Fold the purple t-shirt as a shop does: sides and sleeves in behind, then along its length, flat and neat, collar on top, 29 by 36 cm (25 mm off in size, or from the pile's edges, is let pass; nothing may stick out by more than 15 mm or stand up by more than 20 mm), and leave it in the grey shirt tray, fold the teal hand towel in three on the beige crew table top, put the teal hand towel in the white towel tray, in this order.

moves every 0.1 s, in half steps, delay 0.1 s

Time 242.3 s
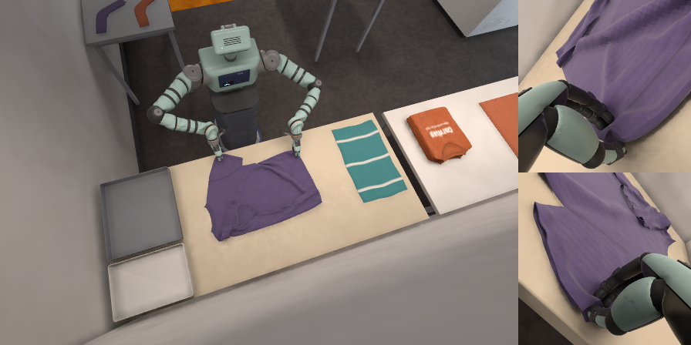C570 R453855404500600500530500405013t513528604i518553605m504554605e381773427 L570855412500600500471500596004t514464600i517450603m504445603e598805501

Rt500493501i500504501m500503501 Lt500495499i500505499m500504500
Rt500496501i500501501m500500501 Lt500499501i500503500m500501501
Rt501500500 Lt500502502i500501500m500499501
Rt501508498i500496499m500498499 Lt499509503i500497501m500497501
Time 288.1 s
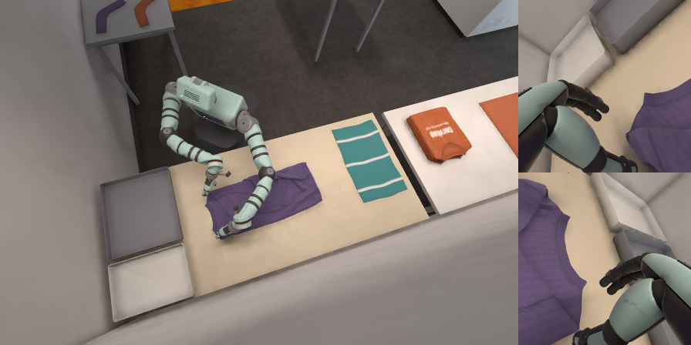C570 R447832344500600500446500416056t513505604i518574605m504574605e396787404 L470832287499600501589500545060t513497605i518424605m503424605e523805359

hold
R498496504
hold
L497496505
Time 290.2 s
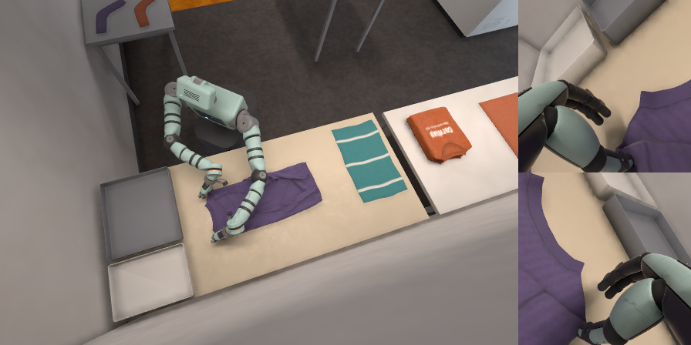C570 R440848342500600500426500433041t513512604i518567605m504567605e397804404 L461848282499600500589500545047t513491605i518431605m503431605e513812357

R500528503500510500500 L498530504
R498520501500510500500 L498520504
R498512504500508500500 L501510504
hold
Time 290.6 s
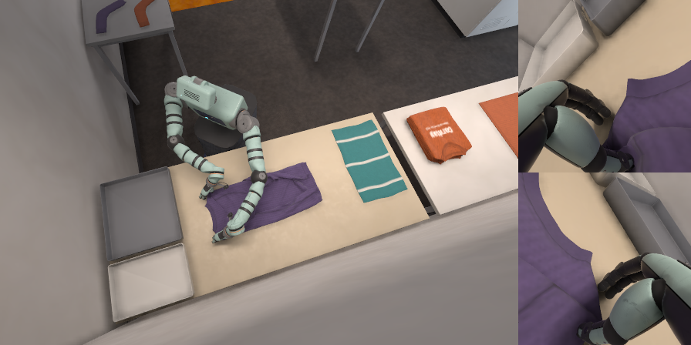C570 R440854342500600500421500439041t513513604i518567605m504567605e400806404 L461854283500600500589500546046t513490605i518431605m503431605e513814357

Rt500499500 Lt500499500
hold
hold
R500500503500500497500t499501500i500498500m500498500 L497504503500500497500t500498500i500502500m500502500
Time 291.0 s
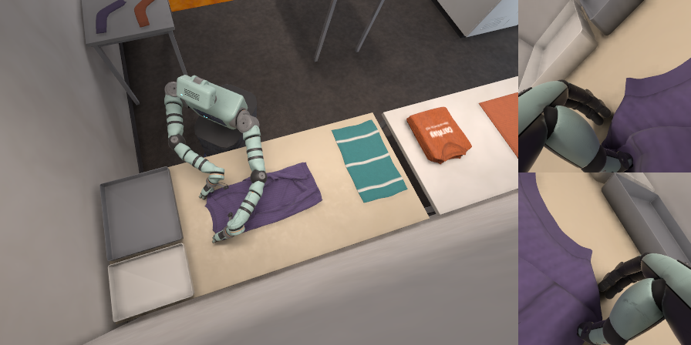C570 R440854342500600500420500439041t513513604i518567605m504567605e400806404 L461854283500600500589500546046t513490605i518431605m503431605e512814357

Rt500505500i500497500e500494500 L497504503502500493500t500494500i500504500
R498500501503500497500t500502500i500498500m500498500 L498504501503500492500t500498500i500502500m500502500
R497500500503500497500t500507500i500496500m500498500e502492499 L498502501503500495500t501491499i500505499m500503499
R498500501t501518496i500489498m500494498 Lt502479496i500513498m500507498
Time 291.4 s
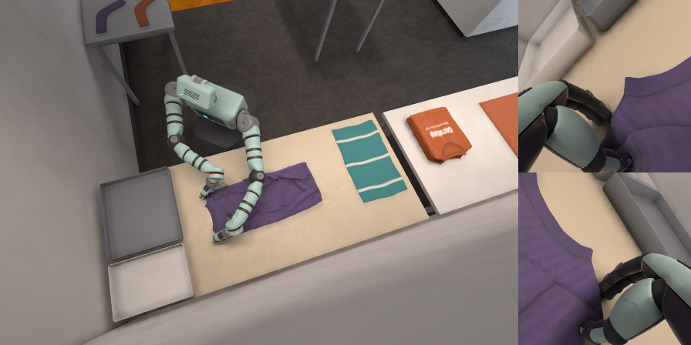C570 R440855342502600502420503440037t513515604i518564605m504565605e400804404 L461854282505600503589494546042t513489604i517434605m503433605e509813357

Rt500503500i500498500m500498500 Lt500497500i500502500m500501500
Rt500496501i500503501m500501501 L500500503500500500500t500503501i500496501
Rt500494502i500503501m500502501 Lt499507502i500495501m500500501
Rt500494501m500499500 Lt499506501
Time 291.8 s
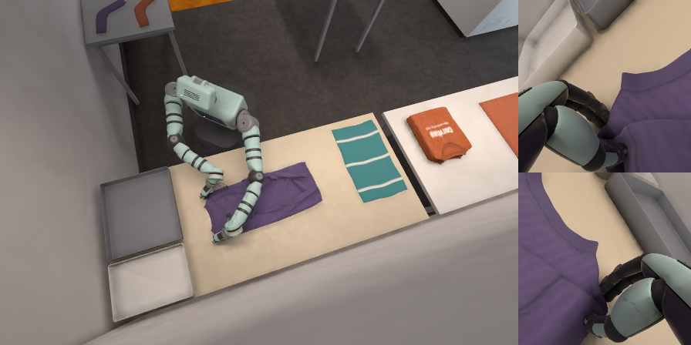C570 R440855342503600502420503440029t513520604i518562605m504563606e400804404 L461854282506600503589493545034t513482604i518437605m503436605e509813356

Rt500499501i500497500m500497500 Lt500501501i500503500
Rt500502500m500498500 Lt500497500i500502500
Rt501511498i500492499m500496499 Lt501488498i500508499m500503500
Rt500501500i500499500m500499500 Lt500498500i500502500m500501500
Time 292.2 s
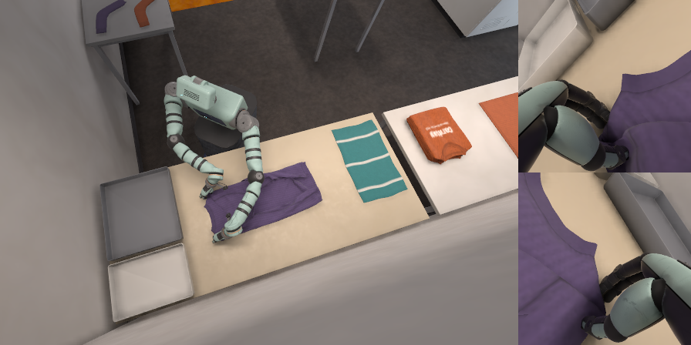C570 R440855342503600502420503440024t513522604i518558605m504560605e400804404 L461854282506600503589493545029t513480604i518440605m503438605e509813356

Rt500504499i500497499m500497499 Lt501490498i500506499m500504499
Rt500505499i500496499m500497499 Lt501486497i500508498m500506499
Rt500506499 Lt501486496i500509498
Rt501512497i500492498m500496499 Lt501485495i500509497m500506498
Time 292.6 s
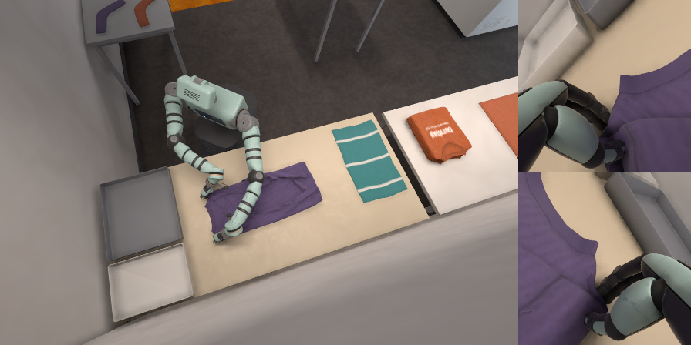C570 R440855342503600502420503440015t513527603i518553604m504557604e400804404 L461854282506600503589493545012t513470602i518448604m503443604e509813356

Rt502517494i499489497m500494499 L498500504t501488496i500508498m500505499
Rt503523489i499485494m500491497 Lt501489496i500508498m500504499
Rt502516493i499489496m500493498 Lt501493498i499506499
Rt501510496i500492497m500496499 Lt500496499i499505499m500502500
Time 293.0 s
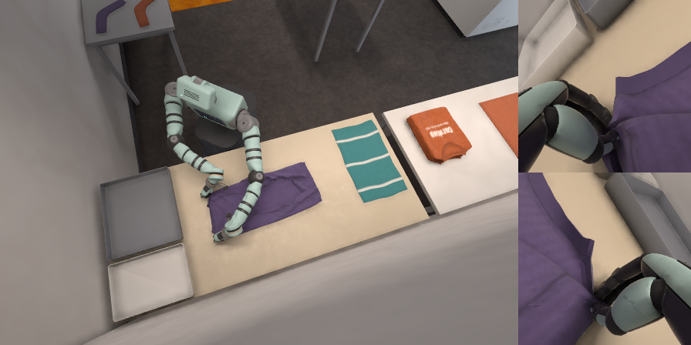C570 R440855342503600502420503440001t514536601i517548603m504551603e400804404 L461855282506600503589493545004t514465601i518450604m503447603e509813356

Rt502513494i500489496m500496499 Lt501492498i499508498m500503500
Rt501512495i500490496
Rt503521489i500484493m500492497 Lt502483492i500514494m500507498
Ri500483493 Lt503480490i500517493m500508497
Rt503523487i498482492m501491497 Lt503476487i499519491m501509496
Rt502524486i496482491 Li497519491
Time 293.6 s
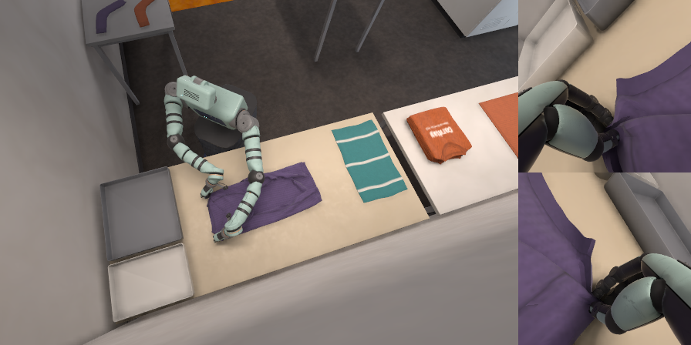C570 R440855342503600502420503440001t515536601i519548604m503550603e400804404 L461854282506600503589494545001t515464602i521451604m503450604e509813356

Rt503525486i498481491m501490496 Lt503475486i496519491m501510496
Rt502526486 Li496520490m500510496
hold
Rt503526485i500479490m500490496 Lt504475486i499522490m500510496
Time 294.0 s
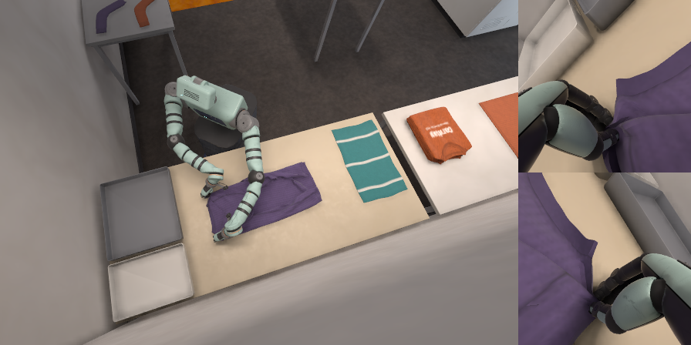C570 R440855342503600502420503439000t513536602i516549604m504549604e400804404 L461854282506600503589494545001t514464602i518450605m504450604e509813356

Rt504526485
Lt503474485
Rt504527484i500478489m500489495 Li498522489m500511496
Lm500511495
Lt504473484i498523489
Ri499478489
